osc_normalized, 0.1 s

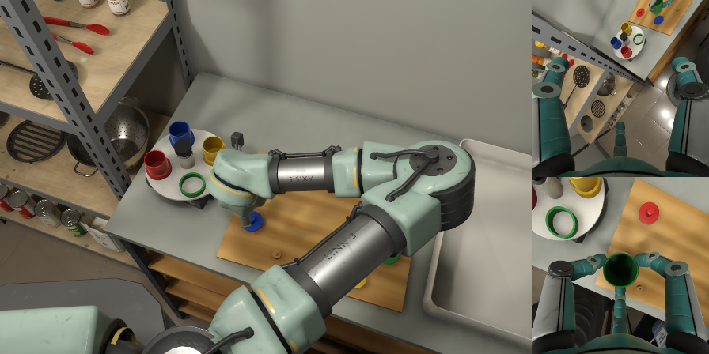R 418 -265 971, 37 0 -93, -44 -88 -18, 45, tips 0 -30 146, 26 16 146, -27 15 146. L 373 134 1263, 46 -50 -73, -79 -60 -8, 142, tips 0 82 147, 71 -41 147, -71 -41 147. Base. Camera -30 -308 1784, 52 0 -86, -5 -100 -3

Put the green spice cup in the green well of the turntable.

[0.080, 0.127, 0.001, -0.004, -0.002, 0.028, 0.58, 0.000, 0.000, 0.000, 0.000, 0.000, 0.000, 0.000, 0.000, 0.000, 0.000, 0.000, 0.000, 0.000, 0.000, 0.000, -1.00, 0.000, 0.000, 0.000, 0.000, 0.000, 0.000, 0.000, 0.000, 0.000, 0.000, 0.000, 0.000]
